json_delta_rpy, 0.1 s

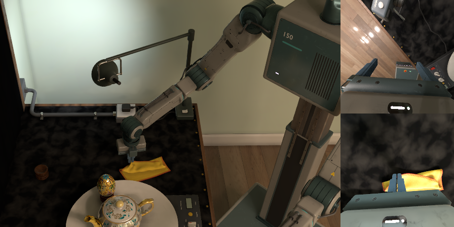R 441 -494 35, -6 -9 -99, -83 56 0, 2. L 724 239 236, 0 0 -100, 0 -100 0, 110. Camera 1374 432 1543, -57 -45 -69, -66 75 6

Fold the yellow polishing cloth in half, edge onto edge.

{"right": {"position": {"x": 3.5, "y": 4.6, "z": 8.7}, "rotation": {"roll": -2.6, "pitch": 1.5, "yaw": 1.3}, "grip": 0.03}}
